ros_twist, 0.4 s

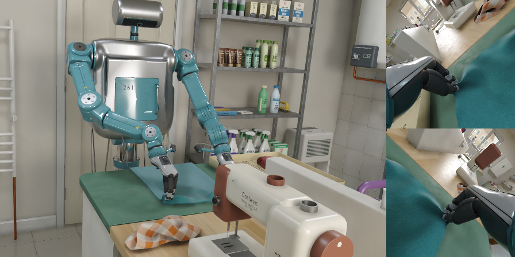R 623 -35 888, 12 1 -99, 99 7 12, 0, tips 15 35 125, 21 50 126, 4 51 126. L 617 197 883, 12 0 -99, -99 -3 -12, 0, tips 16 -35 125, 23 -50 126, 4 -49 125. Base. Camera 1829 -558 1417, -88 43 -21, 43 90 7

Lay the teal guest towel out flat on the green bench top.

right_twist: {linear: {x: 0.021, y: -0.014, z: -0.003}, angular: {x: 0.00, y: -0.02, z: -0.03}}
right_gripper: {position: 0.000}
right_thumb: {thumb_x: 0.000, thumb_y: 0.000, thumb_z: 0.000}
right_index: {index_x: 0.000, index_y: 0.000, index_z: 0.000}
right_middle: {middle_x: 0.000, middle_y: 0.000, middle_z: 0.000}
left_twist: {linear: {x: 0.024, y: -0.013, z: -0.004}, angular: {x: 0.00, y: -0.03, z: -0.03}}
left_gripper: {position: 0.000}
left_thumb: {thumb_x: 0.000, thumb_y: 0.000, thumb_z: 0.000}
left_index: {index_x: 0.000, index_y: 0.000, index_z: 0.000}
left_middle: {middle_x: 0.000, middle_y: 0.000, middle_z: 0.000}
cmd_vel: {linear: {x: 0.000, y: 0.000}, angular: {z: 0.000}}
